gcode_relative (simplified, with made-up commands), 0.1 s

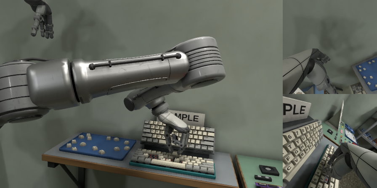R 498 -594 55, -1 1 -100, -22 -97 -1, 4, tips 16 37 134, 17 65 135, 7 47 77, -11 44 68. L 583 -68 442, 0 0 -100, -100 0 0, 104, tips 9 10 133, 25 -112 135, 6 -113 135, -11 -113 131. Base. Camera -398 -495 407, 98 4 -17, 5 -100 6

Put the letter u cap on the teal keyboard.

T1 G91 G1 X-0.4 Y-0.5 Z-0.6 A0.0 B0.0 C0.0 S0.4
